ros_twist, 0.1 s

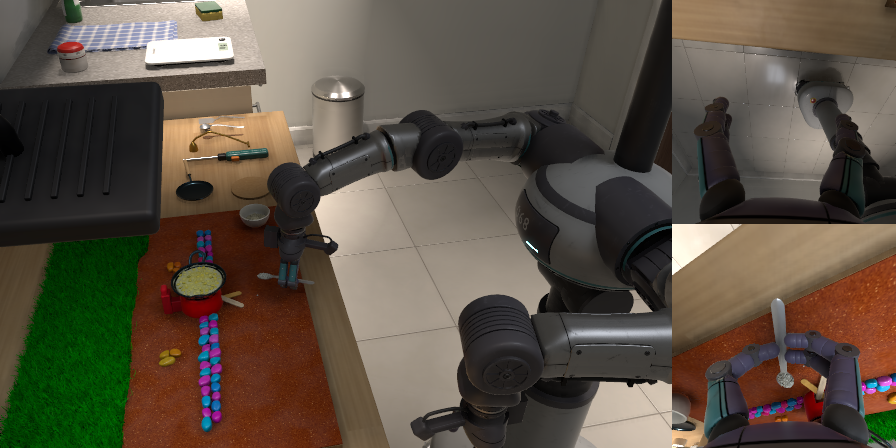R 471 -69 20, 6 -2 -100, 35 94 0, 3, tips 0 -9 84, 8 6 84, -8 5 84. L 348 342 106, 0 0 -100, 0 -100 0, 83, tips 0 50 96, 8 -49 97, -8 -49 97. Camera 551 658 646, -17 -80 -58, -98 20 0

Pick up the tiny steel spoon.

right_twist: {linear: {x: 0.000, y: 0.001, z: 0.007}, angular: {x: 0.00, y: 0.00, z: 0.00}}
right_gripper: {position: 0.000}
right_thumb: {thumb_x: 0.000, thumb_y: 0.000, thumb_z: 0.000}
right_index: {index_x: 0.000, index_y: 0.000, index_z: 0.000}
right_middle: {middle_x: 0.000, middle_y: 0.000, middle_z: 0.000}
left_twist: {linear: {x: 0.000, y: 0.000, z: 0.000}, angular: {x: 0.00, y: 0.00, z: 0.00}}
left_gripper: {position: 0.083}
left_thumb: {thumb_x: 0.000, thumb_y: 0.000, thumb_z: 0.000}
left_index: {index_x: 0.000, index_y: 0.000, index_z: 0.000}
left_middle: {middle_x: 0.000, middle_y: 0.000, middle_z: 0.000}
